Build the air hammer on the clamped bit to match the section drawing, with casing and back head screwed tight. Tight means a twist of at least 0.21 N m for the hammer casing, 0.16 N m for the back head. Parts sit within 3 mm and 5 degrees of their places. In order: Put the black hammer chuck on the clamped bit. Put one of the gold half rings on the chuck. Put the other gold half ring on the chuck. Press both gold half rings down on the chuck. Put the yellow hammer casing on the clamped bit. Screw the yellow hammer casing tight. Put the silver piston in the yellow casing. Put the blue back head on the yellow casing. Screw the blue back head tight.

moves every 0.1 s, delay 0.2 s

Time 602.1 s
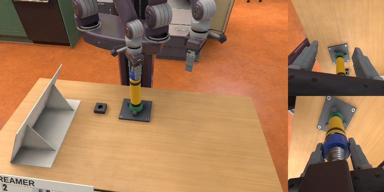C545 R491658442500600500526500403053e461549477 L553632427500600500449500414074e526530473

R500500502501556500500
R500500501501556499500
R500500501501555499500
R500500502500555499500
R500501502500556499500
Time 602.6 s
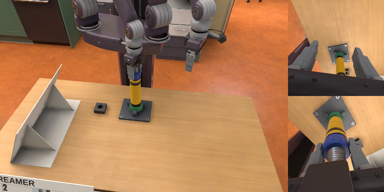C545 R491658442500600500432500427053e461549477 L552632427500600500449500414074e526530473

R500501501501556499500
R500500502500555499500
R500500502500555499500
R500500501500556499500
R500500501500556499500
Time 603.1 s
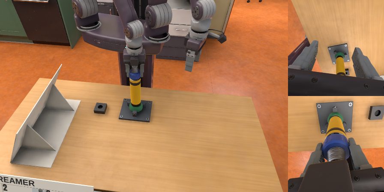C545 R491659442500600500404500529053e461549477 L552632427500600500449500414074e526530473

R501500501500555499500
R500500502500555499500
R500500502500556499500
R500500501500556499500
R500500501500554499500
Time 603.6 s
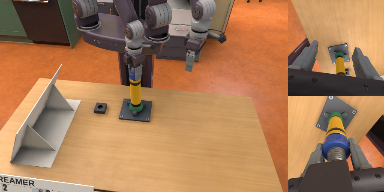C545 R491659442500600500465500594053e461549477 L552632427500600500449500414074e526530473

R500500501500548499500
R500500501500541499500
R500500501500532500500
R501500501500522500500
R500500501500512500500
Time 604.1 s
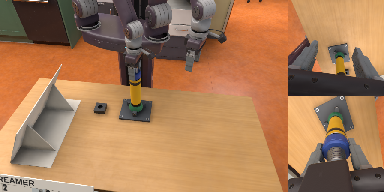C545 R491659442500600500544500590053e461549477 L552632427500600500449500414074e526530473

hold
hold
R500500501500499500514
R500500501500499499512
R500499501
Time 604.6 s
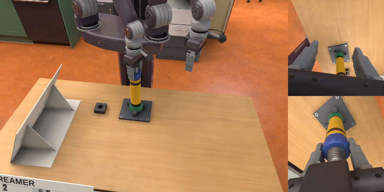C545 R491659442500600500553500584067e461549477 L552632427500600500449500414074e526530473

R499499501500500500500
R499499501500499500500
R499499500499492500500
R499498500499484500500
R499499500500474500500
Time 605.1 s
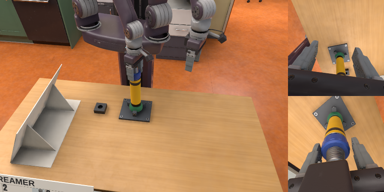C545 R491659442500600500549500587065e461549477 L552632427500600500449500414074e526530473

R500499501500465500500
R500500501500455500500
R499500501500448500500
R499499500500445500500
R499499500500445500500
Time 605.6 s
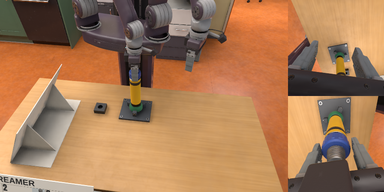C545 R491659442500600500482500598065e461549477 L552632427500600500449500414074e526530473

R499499501500445500500
R499499501500445500500
R499499501500444500500
R499499501500444500500
R499500501500445500500
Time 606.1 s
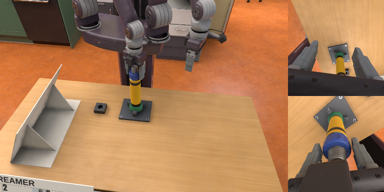C545 R491659442500600500407500537065e461549477 L552632427500600500449500414074e526530473

R499500501500445500500
R499500501500445500500
R499499501500444500500
R499499501500444500500
R499499501500445500500
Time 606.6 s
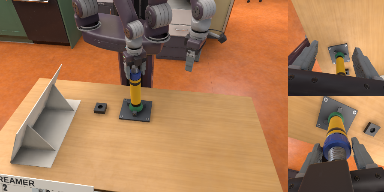C545 R491659442500600500426500432065e461549477 L552632427500600500449500414074e526530473

R499499501500445500500
R499500501500445500500
R499500501500445500500
R499500500500444500500
R499499500499444500500
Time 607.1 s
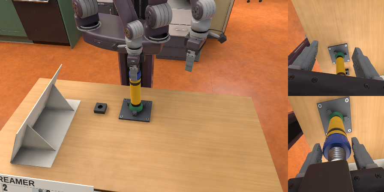C545 R491659442500600501508501400065e461549477 L552632427500600500449500414074e526530473

R499499500499444499500
R499499501500445500500
R499499501500445500500
R499499501500444500500
R499500501500445500500
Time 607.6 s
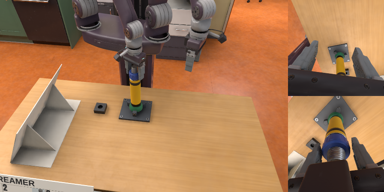C545 R491659442500600500589500454065e461549477 L552632427500600500449500414074e526530473

R499500501500452500500
R499499501500460499500
R499499501500469499500
R499500500499478500500
R499500500499488500500
